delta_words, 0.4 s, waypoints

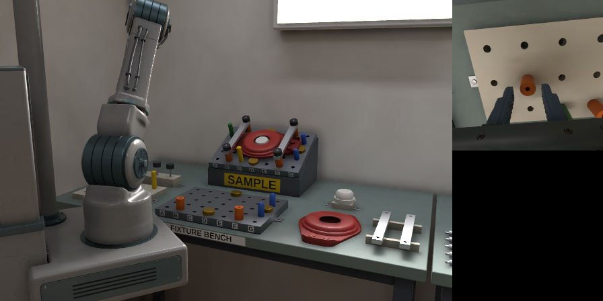R -315 385 1375, 0 100 0, -90 0 43, 38. Base. Camera 455, 0 22 98, 100 0 0

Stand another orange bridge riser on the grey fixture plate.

R down 32 away 1 tipaway 0 B500500500
